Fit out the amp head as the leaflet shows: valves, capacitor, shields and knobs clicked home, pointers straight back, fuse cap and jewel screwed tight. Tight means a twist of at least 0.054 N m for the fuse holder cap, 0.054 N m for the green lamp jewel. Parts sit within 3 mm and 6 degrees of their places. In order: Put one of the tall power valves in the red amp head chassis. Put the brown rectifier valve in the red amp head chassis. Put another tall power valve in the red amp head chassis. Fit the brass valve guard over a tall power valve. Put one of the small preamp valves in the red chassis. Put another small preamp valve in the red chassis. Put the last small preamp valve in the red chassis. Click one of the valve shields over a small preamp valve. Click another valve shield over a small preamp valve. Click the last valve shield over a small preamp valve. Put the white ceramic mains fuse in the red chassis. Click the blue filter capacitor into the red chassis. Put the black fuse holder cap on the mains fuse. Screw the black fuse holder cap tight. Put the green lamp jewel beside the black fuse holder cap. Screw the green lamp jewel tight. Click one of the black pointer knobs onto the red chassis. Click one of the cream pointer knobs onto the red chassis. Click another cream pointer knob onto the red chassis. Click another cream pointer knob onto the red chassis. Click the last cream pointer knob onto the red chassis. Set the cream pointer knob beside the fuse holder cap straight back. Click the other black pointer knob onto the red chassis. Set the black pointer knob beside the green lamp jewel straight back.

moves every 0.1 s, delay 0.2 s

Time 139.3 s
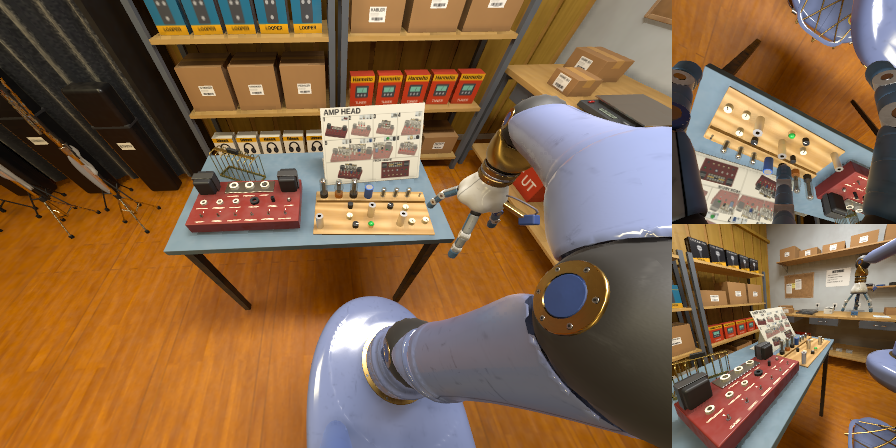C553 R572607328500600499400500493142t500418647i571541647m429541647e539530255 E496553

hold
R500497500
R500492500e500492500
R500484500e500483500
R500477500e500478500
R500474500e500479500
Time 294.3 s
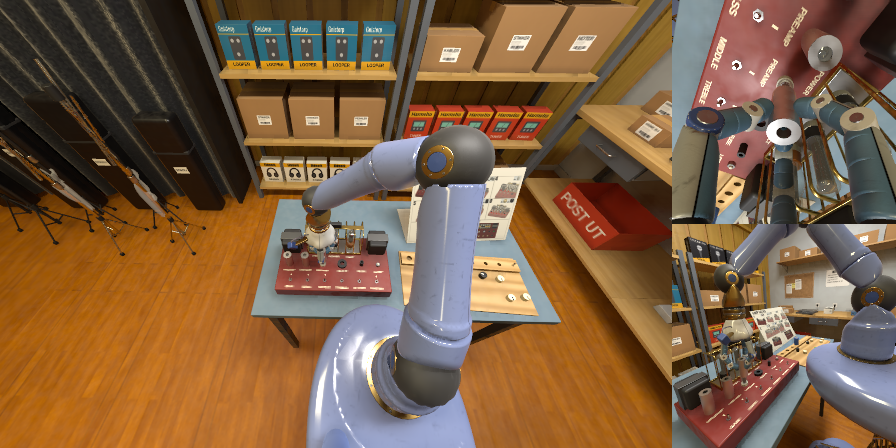C552 R488665346501600499500501600020t500481646i517508645m485508645e539548313 E500552

R500505500
R500506500
R500505500
R500505500
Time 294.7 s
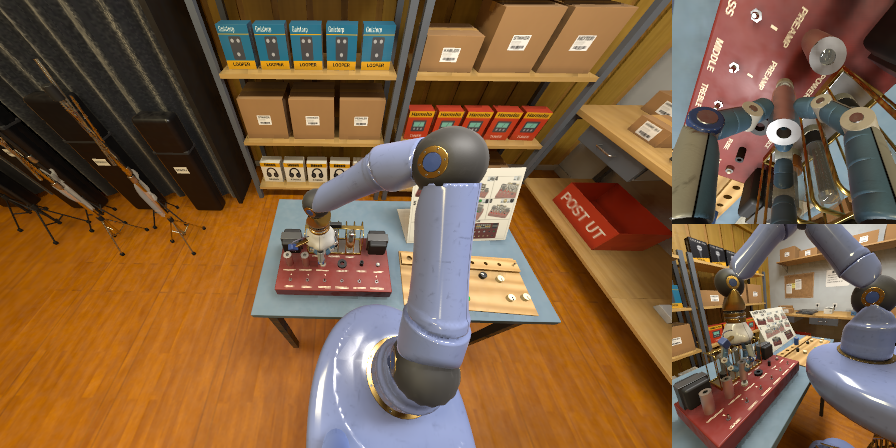C552 R488667346501600499500501600020t500481646i517508645m485508645e538549315 E500552

R500506500
R500506500
R500505500
R500505499
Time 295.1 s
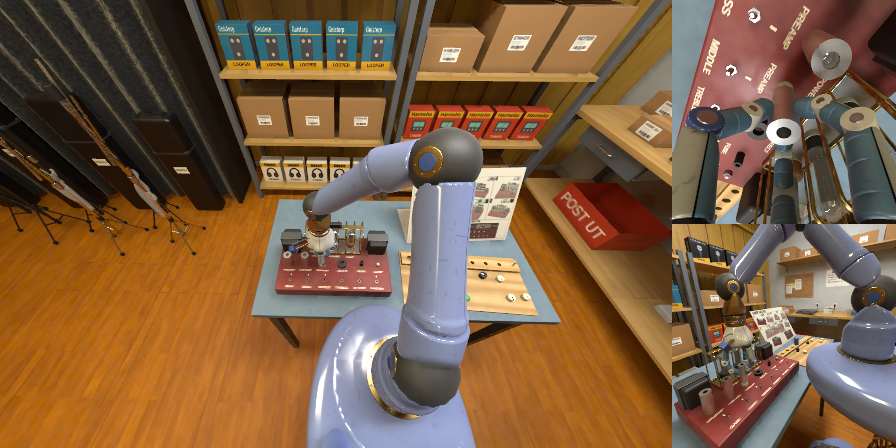C552 R488670346501600499500501600020t500481646i517508645m485508645e538550316 E500552

R501505500i479486487m517489490
R501505500
R500506500
R500506500
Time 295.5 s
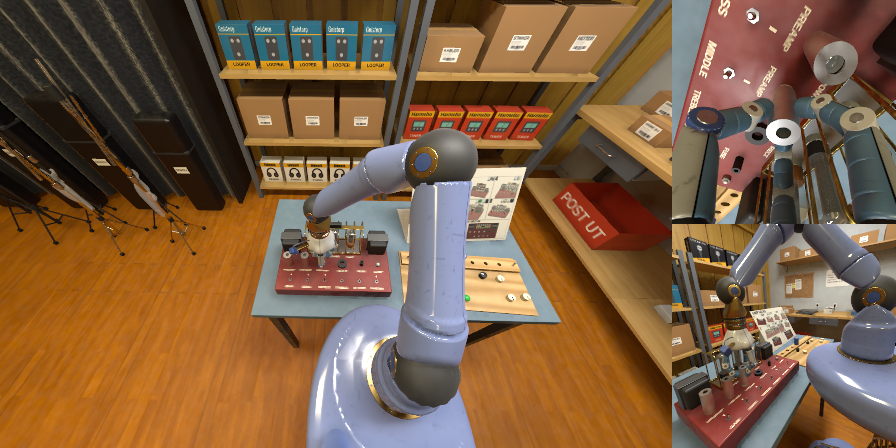C552 R488672346501600499500501600020t500481646i517509645m485508645e537551317 E500552

R500505500
R500506499
R500507499
R500500500
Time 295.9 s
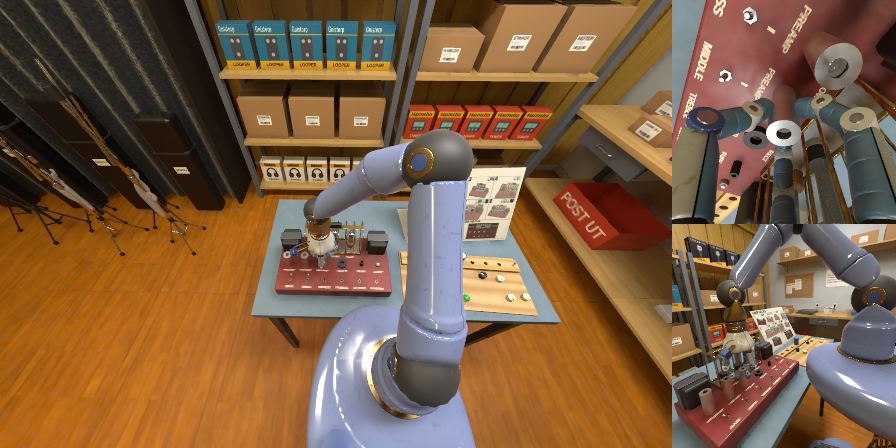C552 R488674347501600500500500600020t500481646i516509645m485508645e536552318 E500552

R500499500i480489489m519490489
R500500500
hold
hold
hold
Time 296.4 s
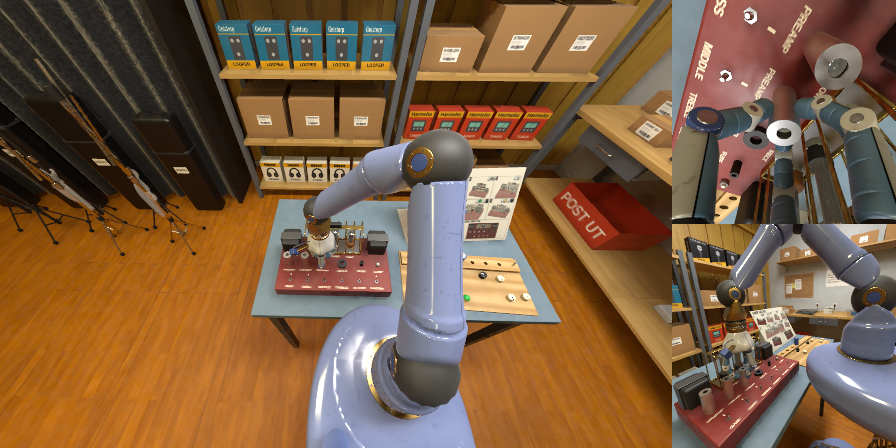C552 R488674346501600499500501600020t500481646i516509646m485508645e536552318 E500552

R500499500
R500498499
R500497499
hold
Ri479487487m519489488
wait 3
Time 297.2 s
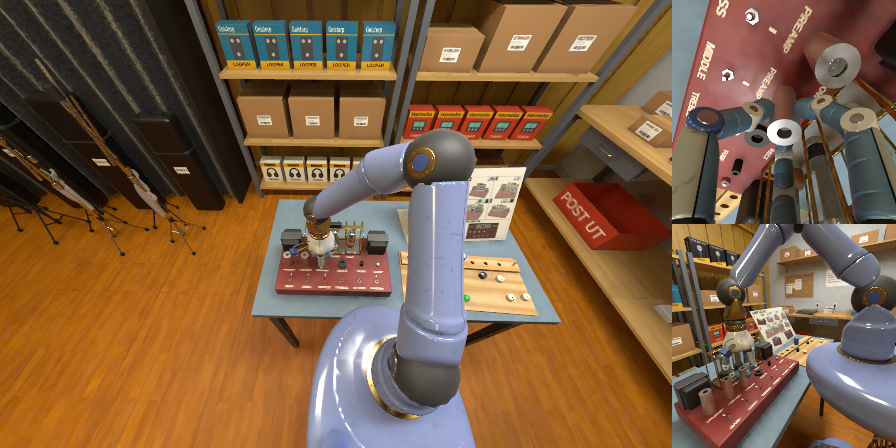C552 R488673346501600500500500600020t500481646i516509646m485508645e536552318 E500552

hold
R500501500
hold
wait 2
R501493500
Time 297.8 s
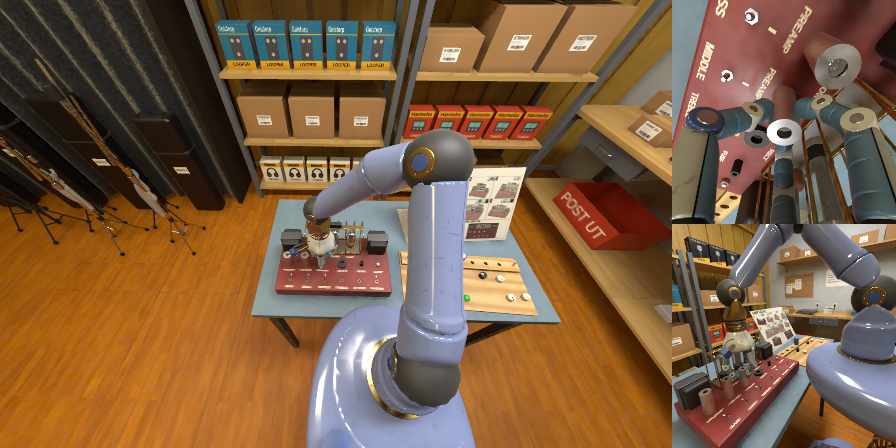C552 R488673346501600499500501600020t500481646i516509646m485508645e536552318 E500552

R501486500
R500481499
R500479500
R500478500
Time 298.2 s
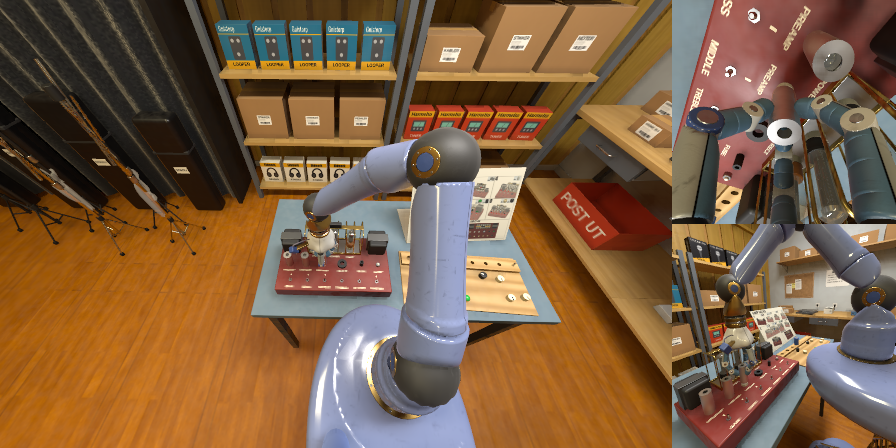C552 R488669346501600500500500600020t500481646i516509646m485508645e537550316 E500552

R500478500
R500479500
R500482500
R500489500
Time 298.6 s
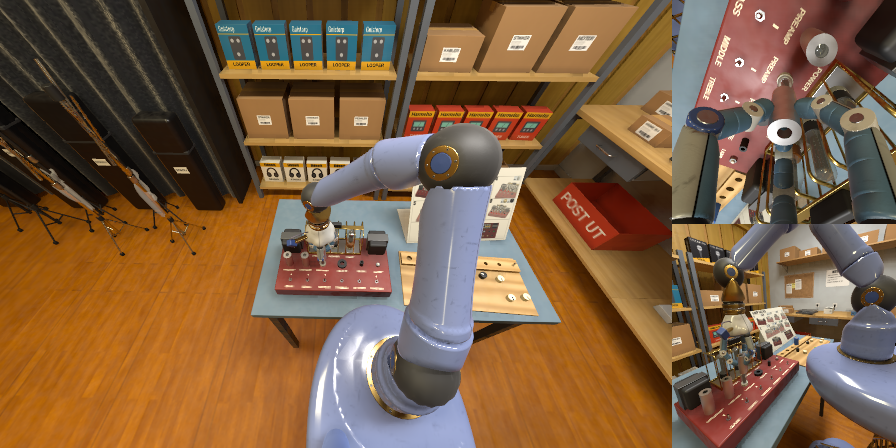C552 R488660346501600500500500600020t500481646i516509646m485508645e539546311 E500552

R500497500
hold
hold
hold
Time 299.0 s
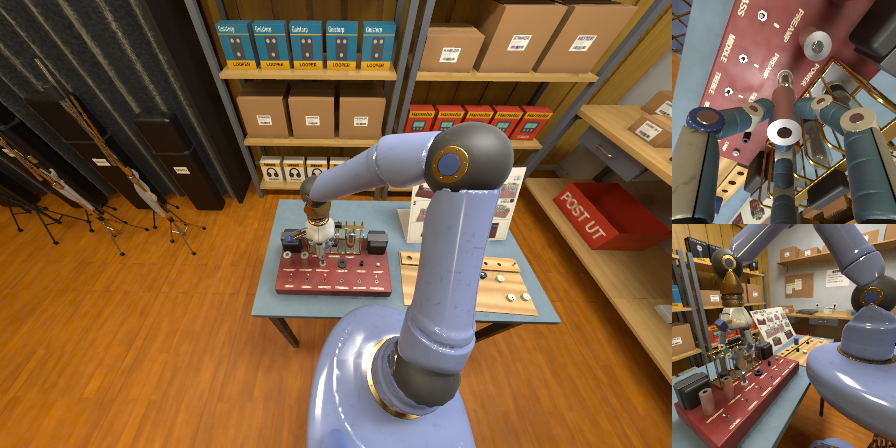C552 R488656346501600500500500600020t500481646i516509646m485508645e540544308 E500552

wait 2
R500500500500507500500
R500500500500515500500
R500499500500518500500e498498498
R500499500500516500500
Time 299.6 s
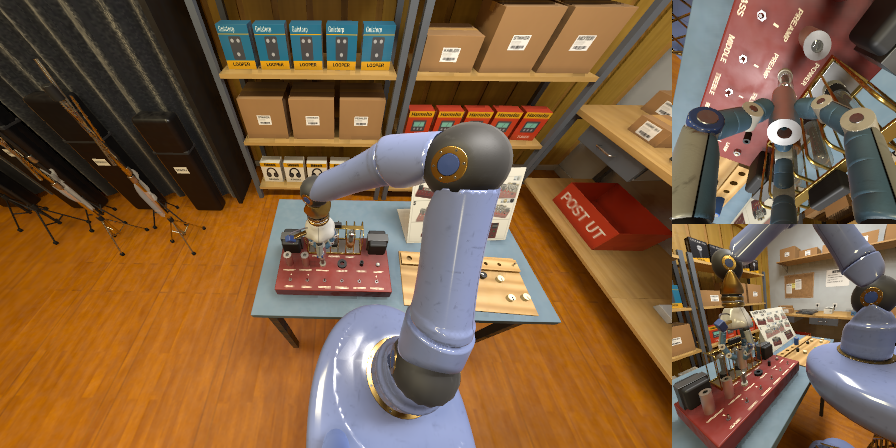C552 R488656346501600499504501600020t500481646i516509646m485508645e539544308 E500552

R500500500500510500500i480486487m518489489
R500500500
hold
hold
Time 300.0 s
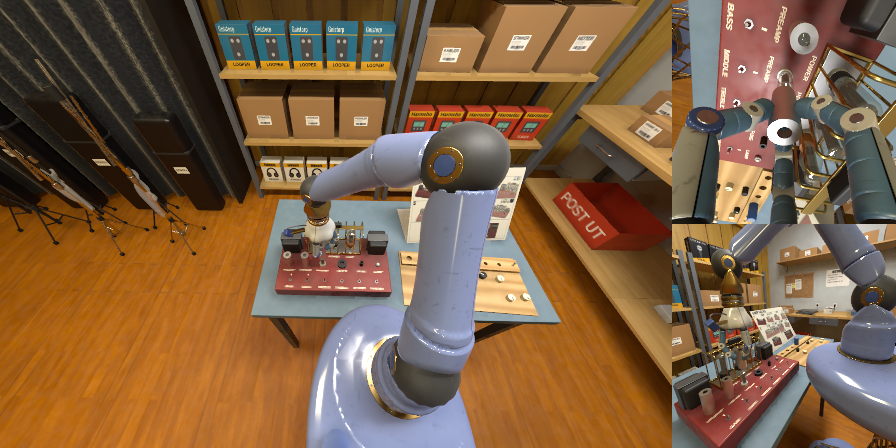C552 R488657346501600499525501597020t500481646i516509646m485508645e538544307 E500552

hold
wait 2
R500500500500492500500
R500500500500484500500
R500501501500482500500
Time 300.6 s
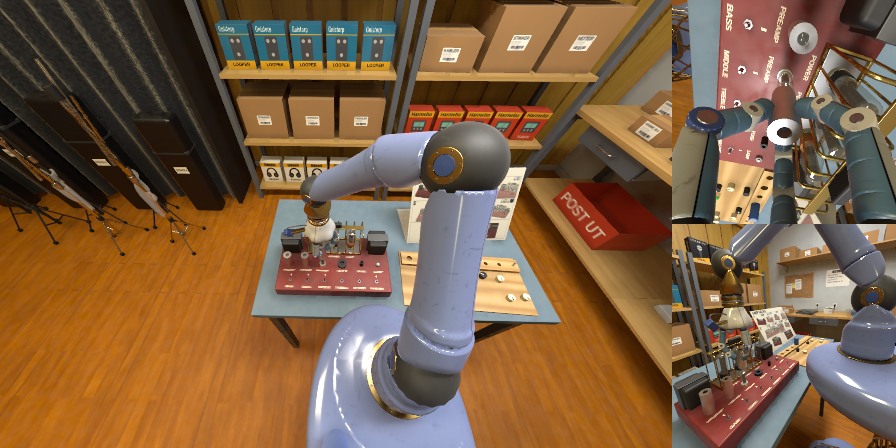C552 R488656346501600499524501597020t500481646i517509646m485508645e538544307 E500552

R499501501500485500500
R499501500500491500500
hold
hold
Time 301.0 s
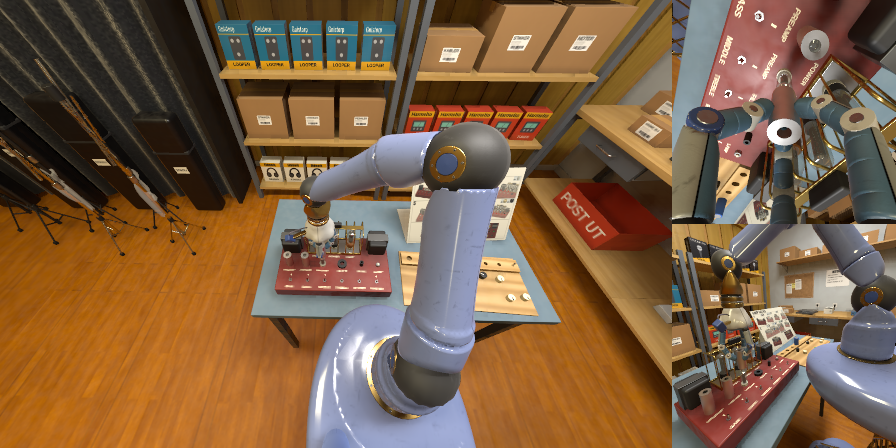C552 R488657347501600499501501600020t500481646i517509646m485508645e539545308 E500552

hold
R501501500
R501502500
R501503500500500501500
R501504500
R501505500500500501500
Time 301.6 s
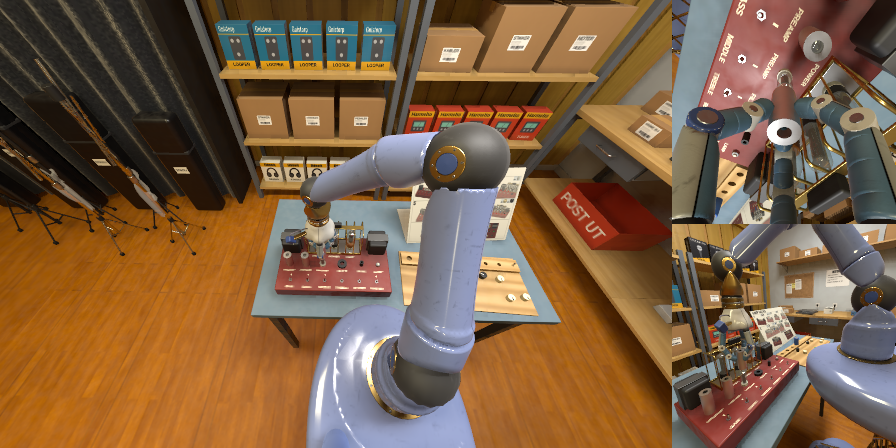C552 R488657346501600499500501600020t500481646i517509646m485508645e540545309 E500552

R500505500
R500505500
R500505500
R500505500
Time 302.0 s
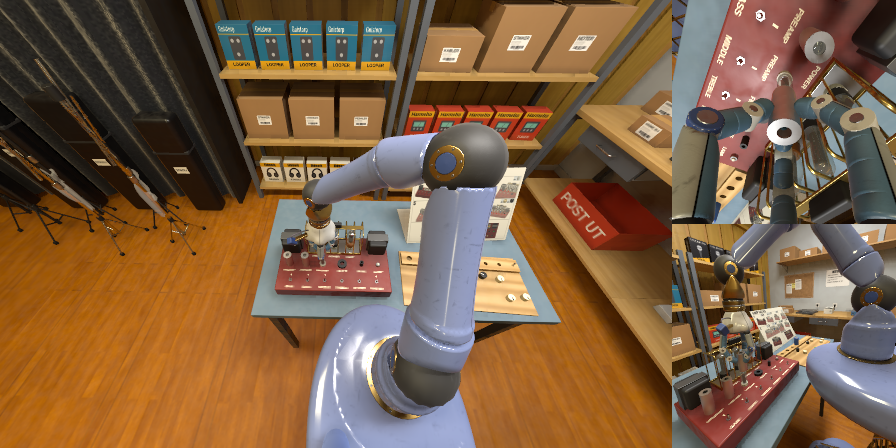C552 R488660346500600499500501600020t500481646i517509646m485508645e540546310 E500552

R500505500
R500505500
R500506500
R500506500
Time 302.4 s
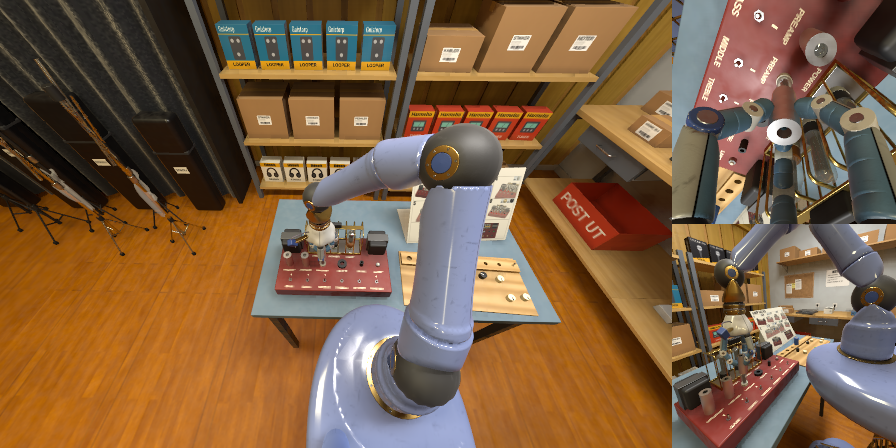C552 R488662346500600499500501600020t500481646i517509646m485508645e539546311 E500552

R500505500
R500505500
R500505500
R501505500
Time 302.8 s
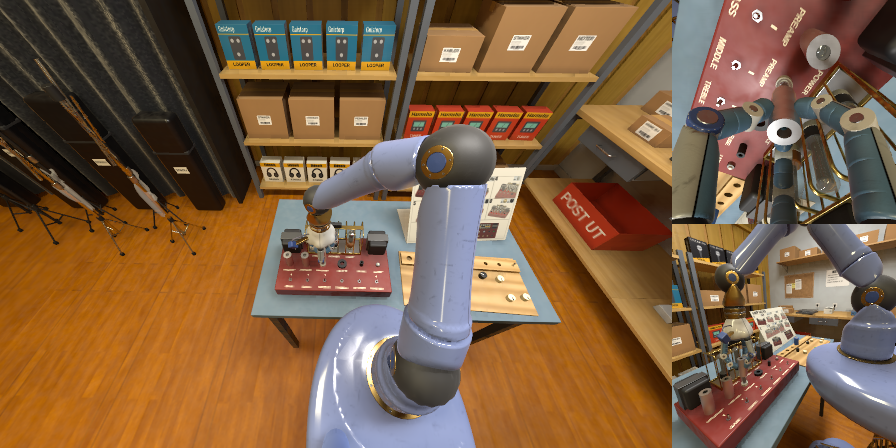C552 R488664346500600499500501600020t500481646i517509646m485508645e539548312 E500552

R501505499
R500506499t500515493i479485487m518490490e501504504
R500506500e501504505
R500505501
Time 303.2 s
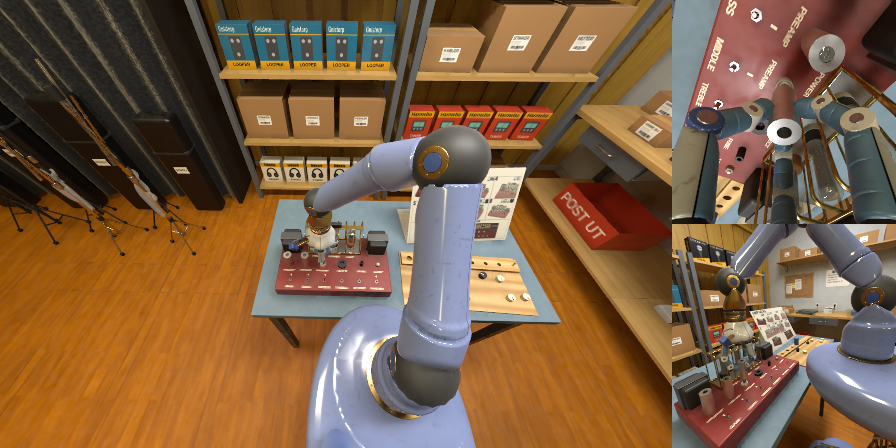C552 R488667346500600499500501600020t500481646i517509646m485508645e538548314 E500552

R500505500
R500505500
R500505500
R500505500
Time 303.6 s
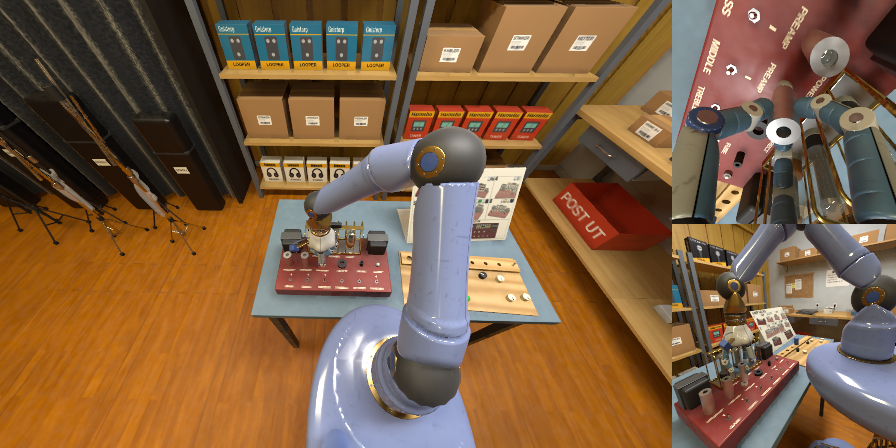C552 R488669346500600499500501600020t500481646i517508646m486508645e538550316 E500552

R500506500
R500506500
R500505500
R500505499
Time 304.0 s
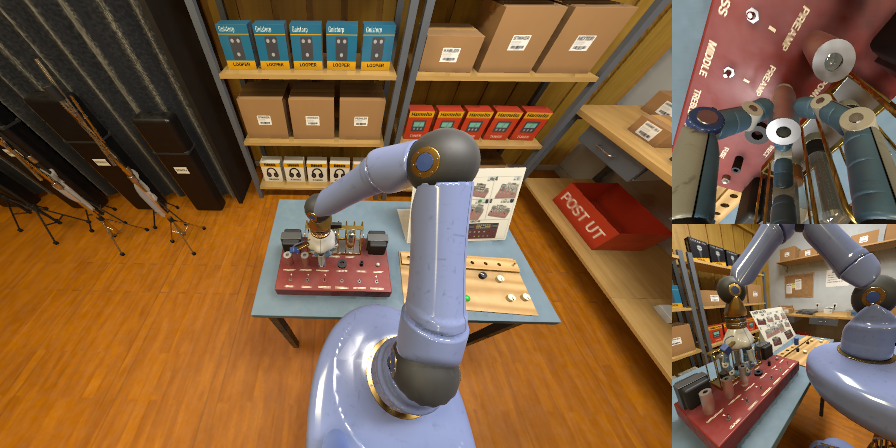C552 R488672347500600499500501600020t500481646i517508646m486508645e537551317 E500552

R500505500
R500506500
R501507500
R501507500
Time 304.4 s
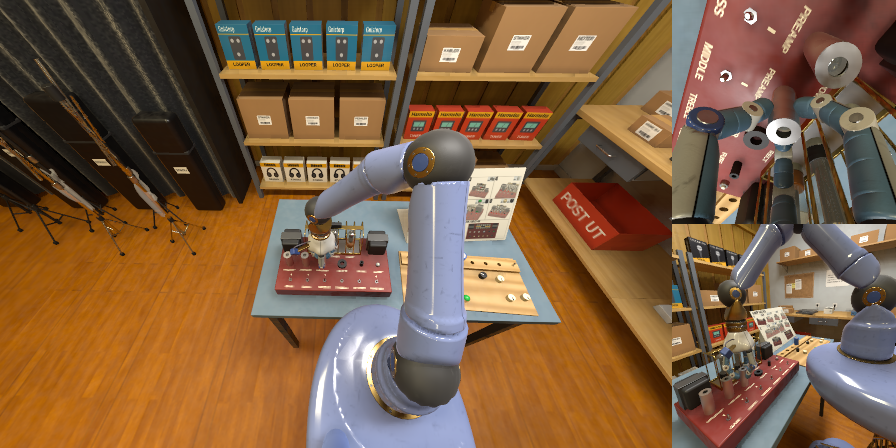C552 R488674347500600499500501600020t500481646i517508646m486508645e537552318 E500552

R500499500t500516492i479489488m518490489
R500498500
hold
hold
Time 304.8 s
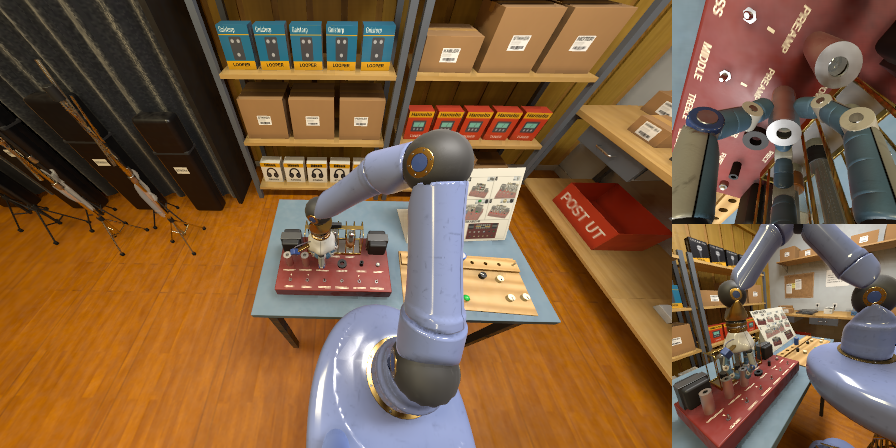C552 R488674347499600499500501600020t500481646i517509646m486508645e537552318 E500552

hold
hold
R500498500
R500497499
hold
R500497500
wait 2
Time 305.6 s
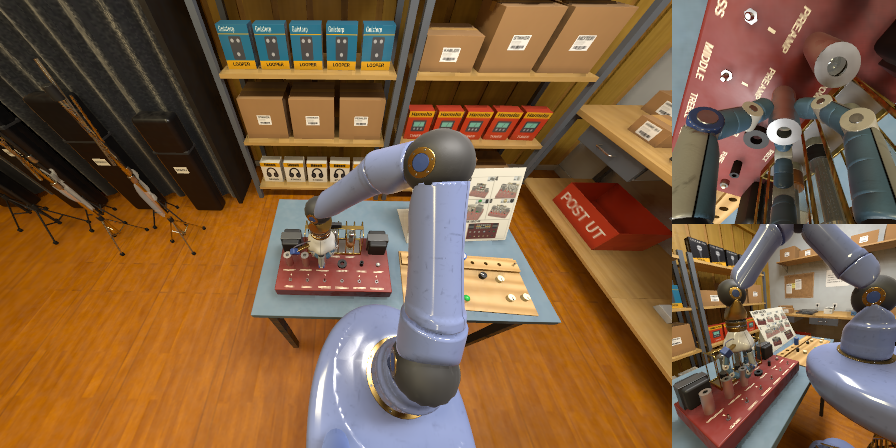C552 R488673346500600499500501600020t500481646i516509646m485508645e537552317 E500552

R501490499
R501480499
R500474499i480487487m519490488
R500473500
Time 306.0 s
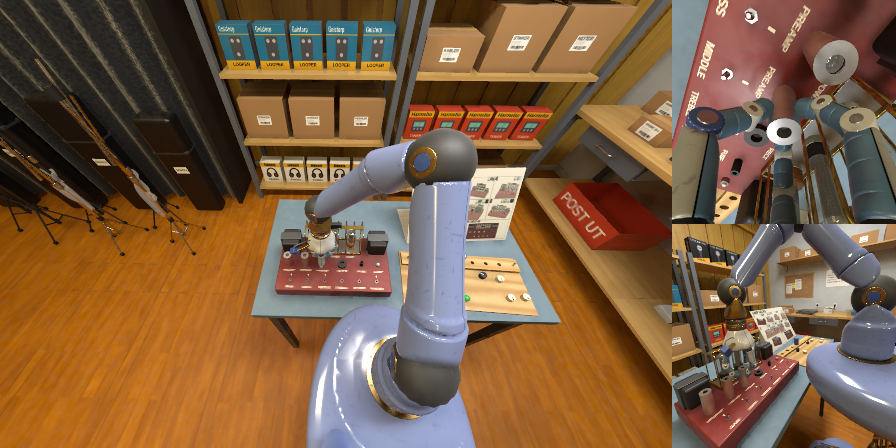C552 R488671346500600499500501600020t500481646i516509646m485508645e537551316 E500552

R500474500
R500477500
R500486500
hold
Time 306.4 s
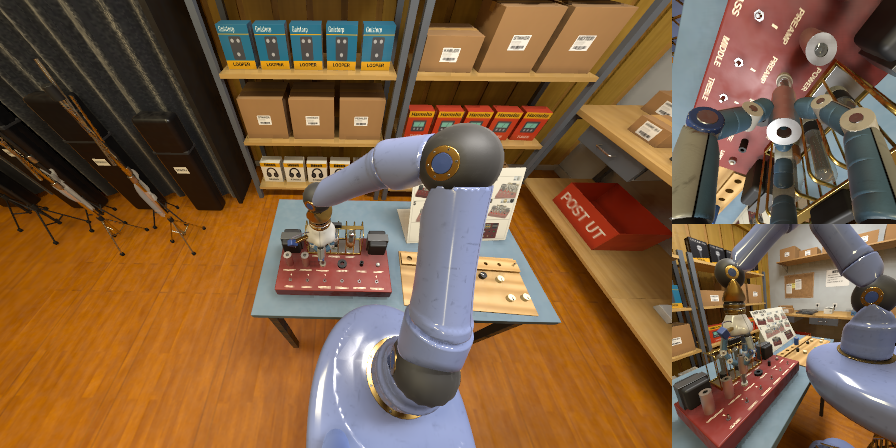C552 R488660346499600500500500600020t500481646i517509646m486508645e539545310 E500552

hold
hold
hold
hold
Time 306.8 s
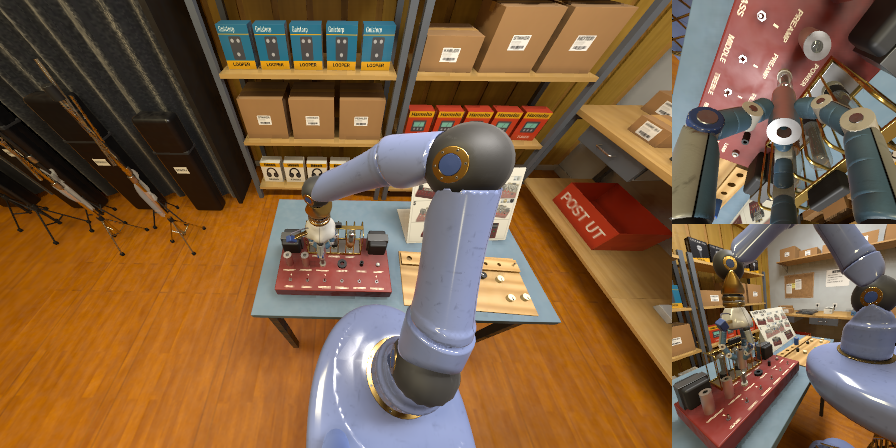C552 R488657346500600499500501600020t500481646i517509646m486508645e540544308 E500552

hold
R500499500500507500500
R500499500500514500500
R500500500500517500500e498499498
R500500500500516500500
R500500500500510500500i480486488m519491489
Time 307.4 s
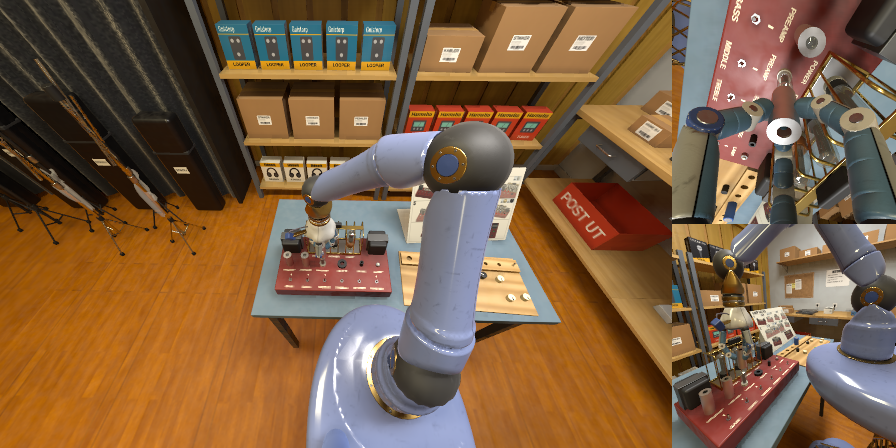C552 R488656346500600499513501599020t500481646i517509646m486508645e539544307 E500552

hold
R500500500500501500500
hold
hold
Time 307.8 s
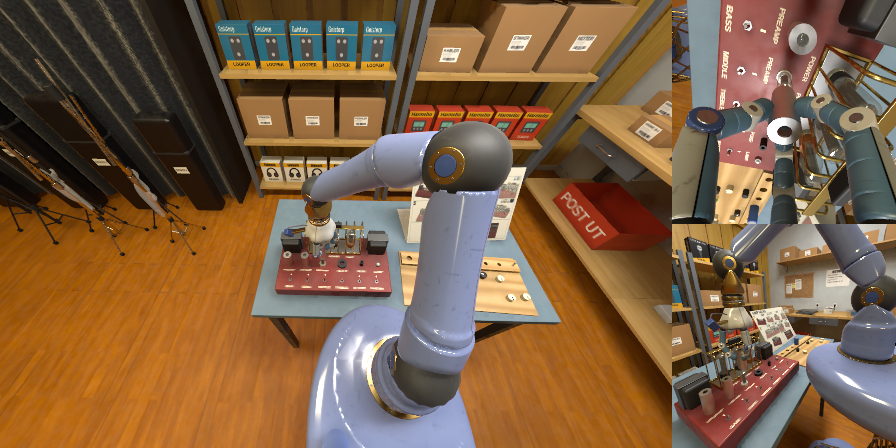C552 R488656346500600500525501597020t500481646i517509646m486508645e538543307 E500552

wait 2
R500500500500492500500
R500500500500484500500
R500500500500482500500
R500501500500484500500
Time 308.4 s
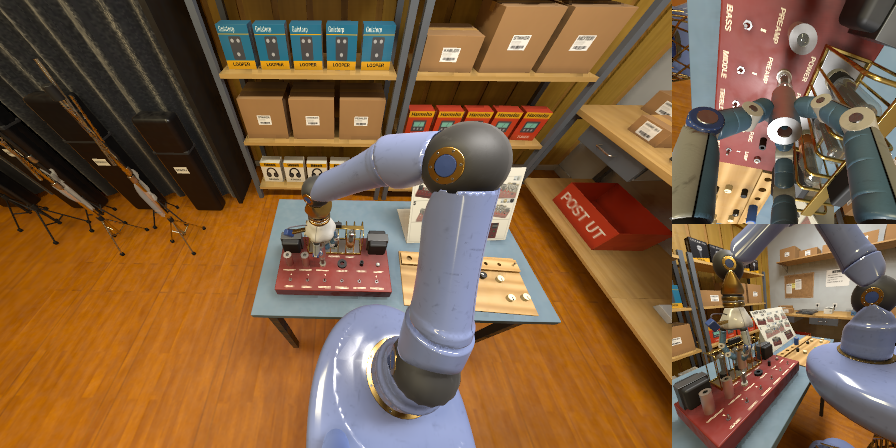C552 R488657346500600500521501598020t500481646i517509646m486508645e539544307 E500552

R500501500500491500500t500516493i479487487m518490489
R500500500500497500500
hold
hold
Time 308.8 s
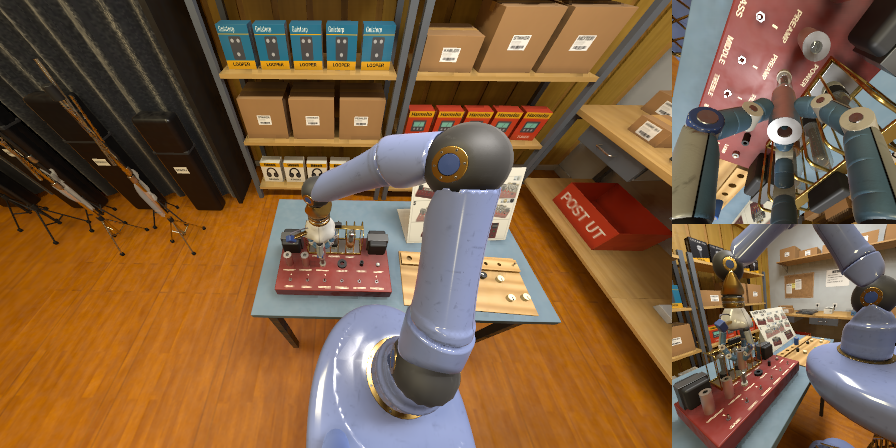C552 R488657346500600499500501600020t500481646i517509646m486508645e540544308 E500552

R500501501
R501503501500500502500
R501504501499500503500
R502504500499500503500
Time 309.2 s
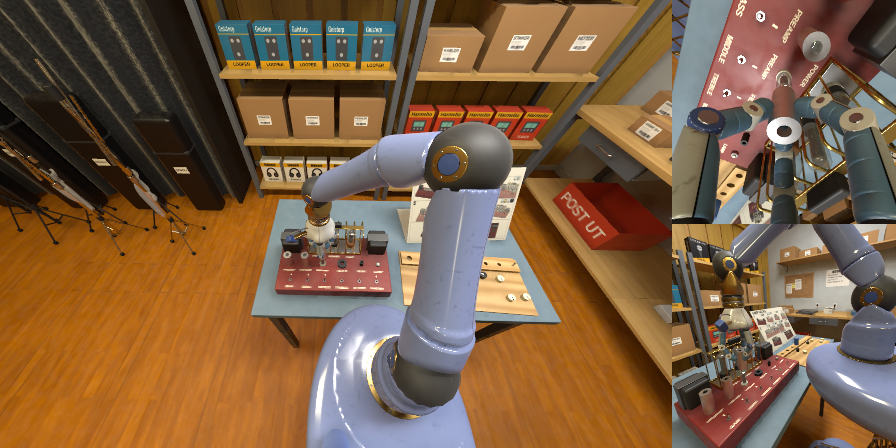C552 R488657347499600499500501600020t500481646i517509646m486508645e540544308 E500552

R501505500
R500505500
R500505500
R500505500
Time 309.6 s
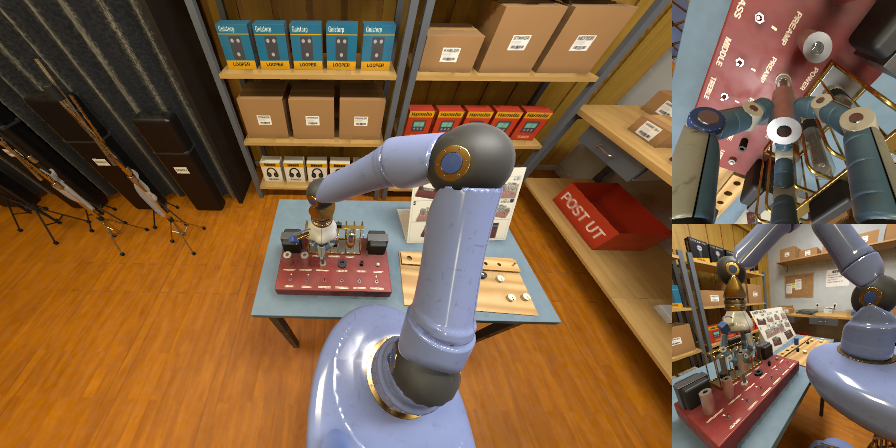C552 R488659347496600498500502600020t500481646i517509646m486508645e542545309 E500552

R500506500t500516492i479486486m517489489
R500506500
R500506500
R501505500
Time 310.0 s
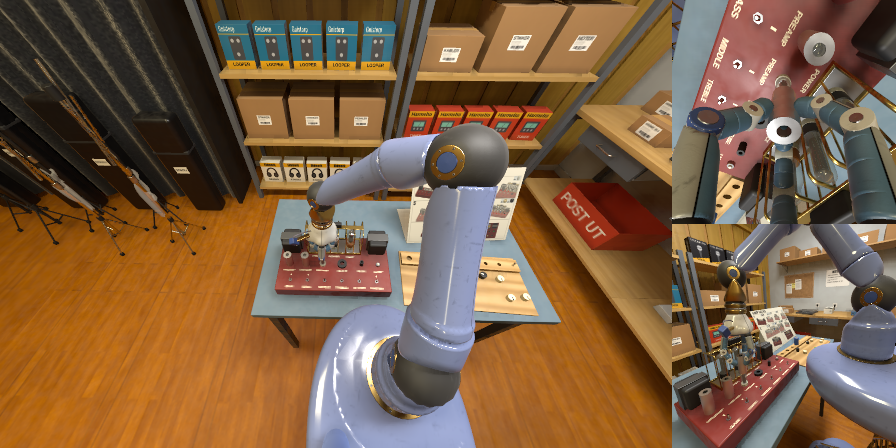C552 R488662347496600499500501600020t500481646i517509646m486508645e541546311 E500552

R501505500
R500505500
R500506500
R500506500
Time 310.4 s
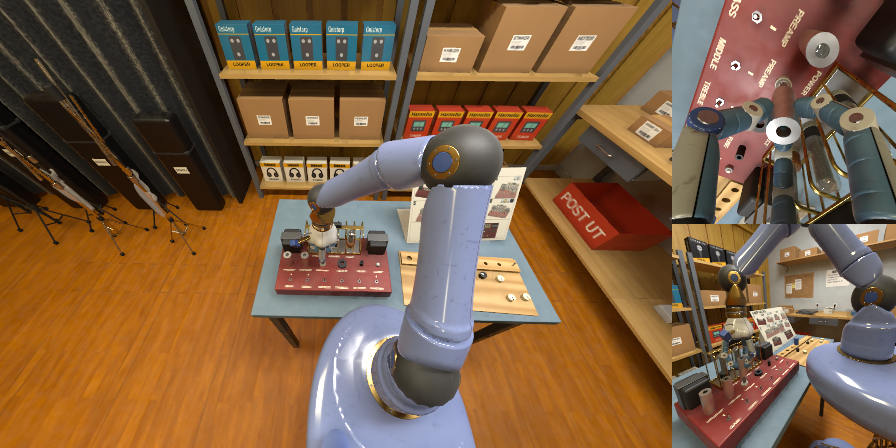C552 R489664347496600498500502600020t500481646i517509646m486508645e541547312 E500552

R500505500
R500505500
R500505500
R500506500e502504506
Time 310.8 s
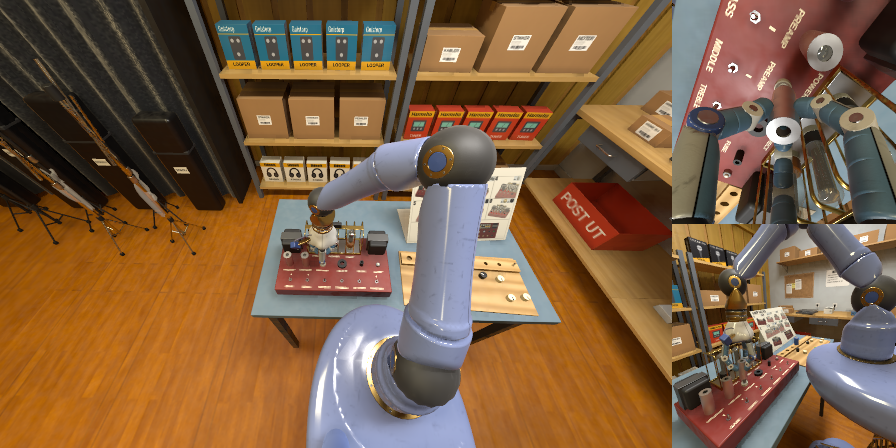C552 R488667347496600498500502600020t500481646i517509646m486507645e540548314 E500552

R500506500e502504506
R500505500e500503504
R500505500e498502503
R500505500
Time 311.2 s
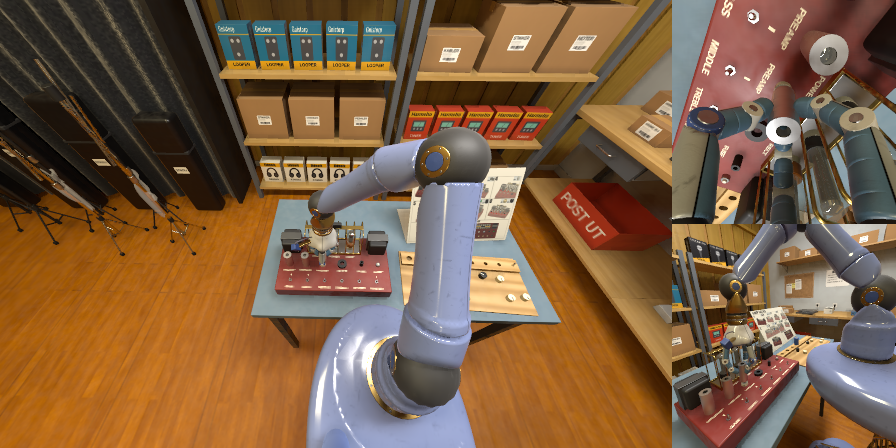C552 R488670347496600498500502600020t500481646i517509646m486507645e540550316 E500552

R500505500
R500505500
R500506500
R501507499m517491490
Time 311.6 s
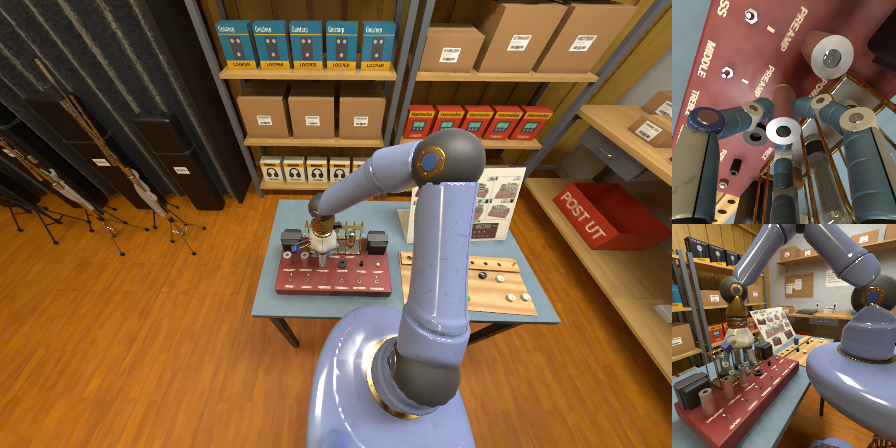C552 R488672347496600498500502600020t500481646i517509646m486507645e539551317 E500552

R501508499
R500500500
R500498500i479488488m517489490
hold
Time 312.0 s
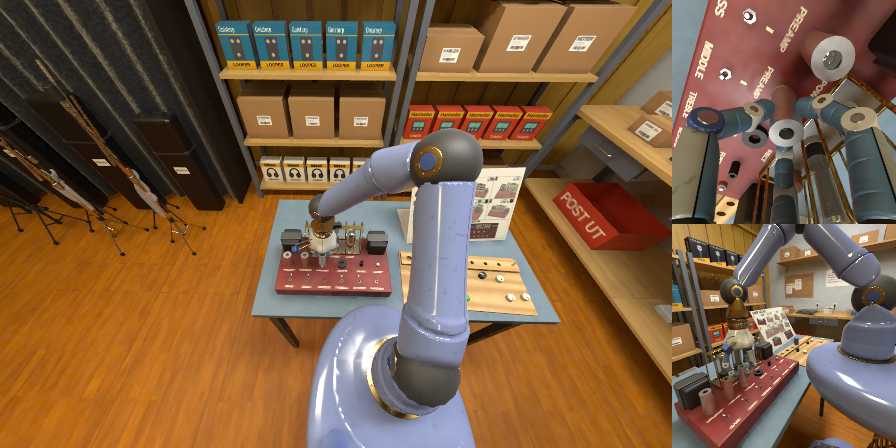C552 R488672347496600499500501600020t500482645i517509646m486509644e539552318 E500552

hold
hold
hold
R501499500
R501498499
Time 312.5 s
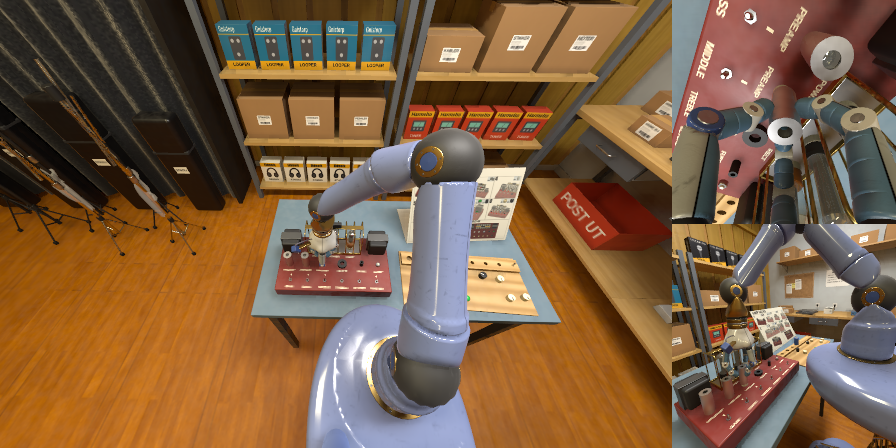C552 R488672347496600499500501600020t500482646i517510646m486508645e539551317 E500552

R501498498m519490489
R500500498
R500503499
R500504500
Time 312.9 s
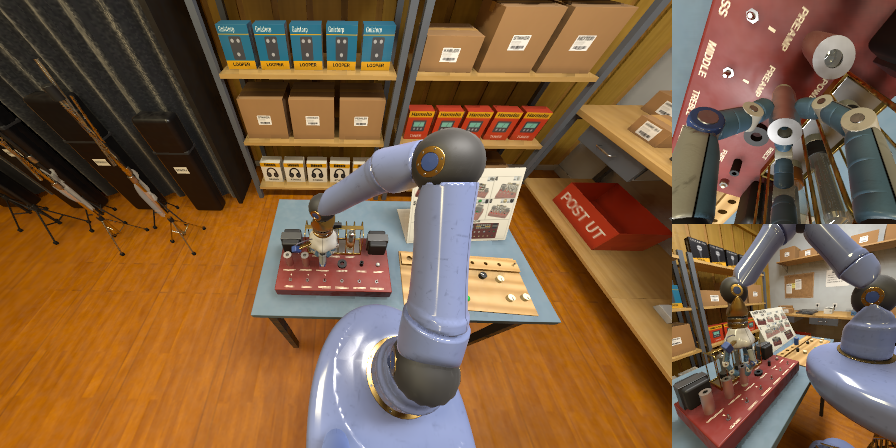C552 R489671347496600499500501600020t500482646i517510646m486508645e539551317 E500552

R500505500
R500507500
R500506500
R500505500
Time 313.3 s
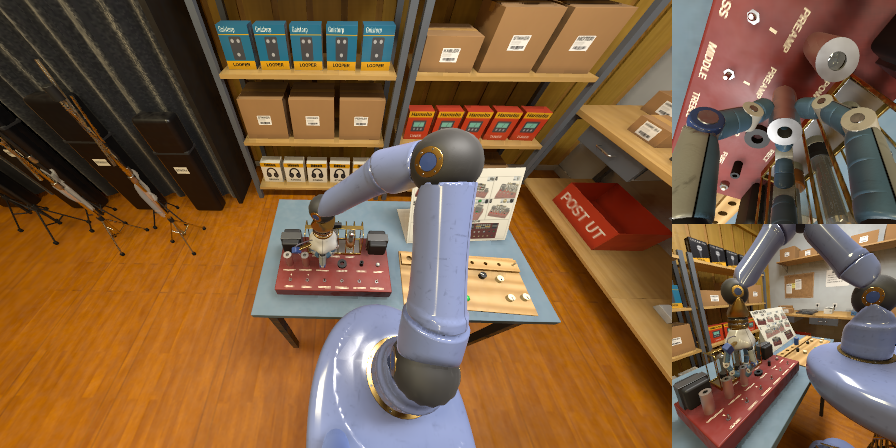C552 R488673346496600499500501600020t500482646i517510646m486508645e539551317 E500552

R501506500
R501506500i480487488
R500500500
R500498500
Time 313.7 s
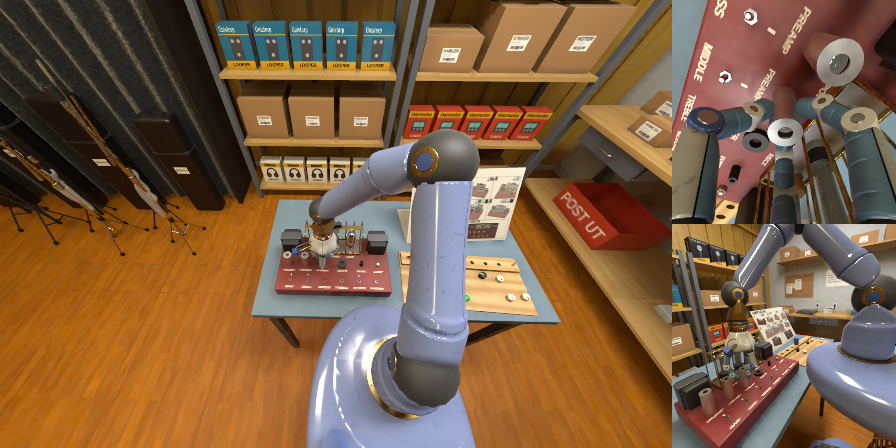C552 R488674347496600499500501600020t500482646i517510645m486508644e538552318 E500552

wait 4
R501498499
R501497499
hold
hold
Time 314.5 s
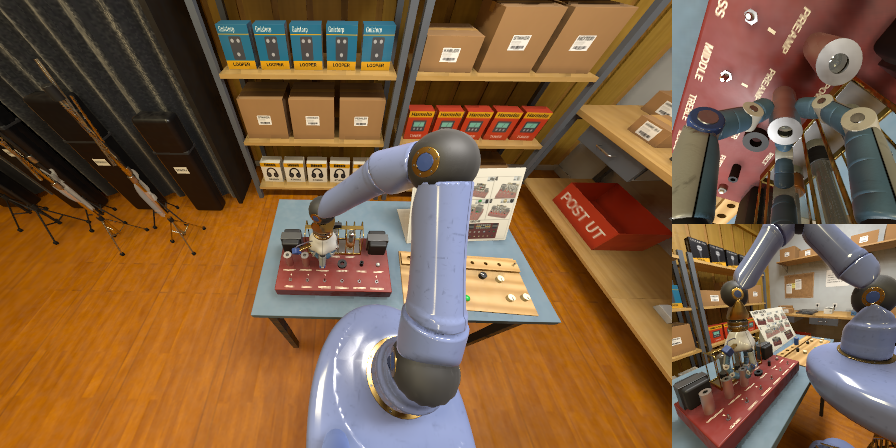C552 R488674346496600499500501600020t500482646i517510646m486508645e538552317 E500552

hold
Rt500516492i480486488m518490489
R500500500
hold
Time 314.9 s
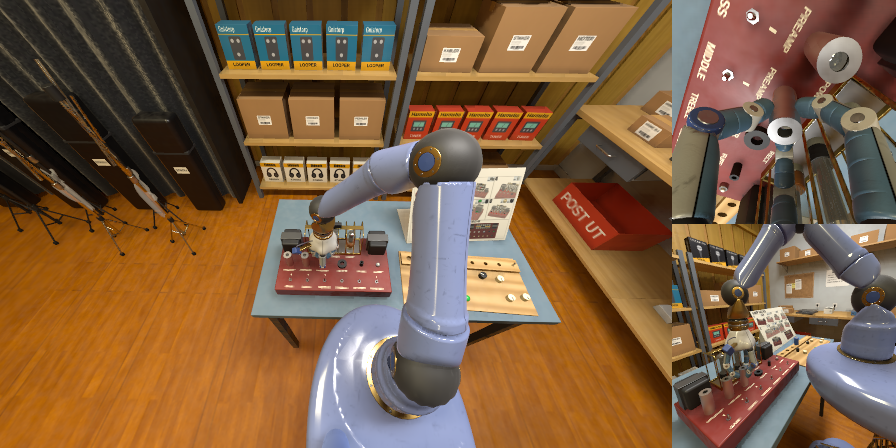C552 R489673346496600499500501600020t500482646i517510646m486508645e539551317 E500552

hold
R500498500
R500495500
R500494500
